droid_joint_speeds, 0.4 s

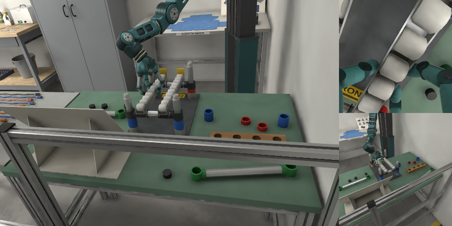R joints -36 50 37 38 -105 60, 453 363 121, 0 8 -100, 93 -38 -3, 39, tips 0 -36 152, 21 12 149, -20 11 151. Torso joints 811. Base. Camera 482 1404 664, -8 -84 -54, -98 17 -11

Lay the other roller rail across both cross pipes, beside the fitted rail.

[0.00, -0.01, 0.03, 0.00, -0.01, 0.01, 0.64, 0.000, -0.025, 0.002, 0.024, 0.016, 0.003, -0.027, 0.018, 0.004, 0.000, 0.000, 0.000, 0.000]
